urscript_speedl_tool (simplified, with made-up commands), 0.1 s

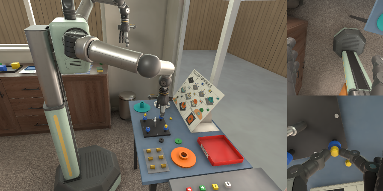R 140 628 898, 0 100 -1, 1 1 100, 13, tips 0 -17 144, 23 86 142, 0 14 146, -23 78 145. L -139 280 1366, 0 100 0, 34 0 -94, 126, tips 0 76 145, 23 -74 147, 0 -74 147, -23 -74 147. Base. Camera 696, 2 48 88, 100 -4 0

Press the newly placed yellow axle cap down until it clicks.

right: speedl(in_tool([0.000, 0.000, 0.000, 0.00, 0.00, 0.00]), a=5)
right: rq_move(221)
right: set_thumb([0.000, 0.000, 0.000])
right: set_index([0.000, 0.000, 0.000])
right: set_middle([0.000, 0.000, 0.000])
right: set_ring([0.000, 0.000, 0.000])
left: speedl(in_tool([0.000, 0.000, 0.000, 0.00, 0.00, 0.00]), a=5)
left: rq_move(0)
left: set_thumb([0.000, 0.000, 0.000])
left: set_index([0.000, 0.000, 0.000])
left: set_middle([0.000, 0.000, 0.000])
left: set_ring([0.000, 0.000, 0.000])
set_base([0.000, 0.000, 0.00])
